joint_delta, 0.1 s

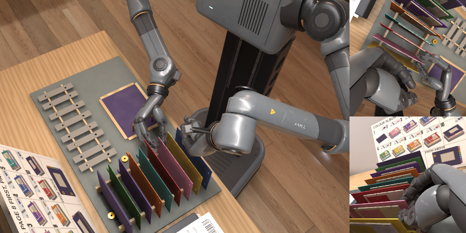R joints 2 43 -60 116 -45 -36 147, 448 9 109, 34 80 -50, 93 -36 4, 8, tips 17 34 124, 25 59 125, 6 58 125, -14 59 121. L joints 30 57 -23 125 99 -91 111, 432 85 257, -50 -79 -36, -34 -20 92, 5, tips 17 -36 124, 24 -58 124, 6 -58 124, -14 -58 121. Torso joints 729. Camera 903 357 1091, -47 -31 -83, -63 77 6

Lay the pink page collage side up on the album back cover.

R500500500500500500500492t500506500i499494500m500494500r500495500 Lt501499500i500501500m500500500r500500500
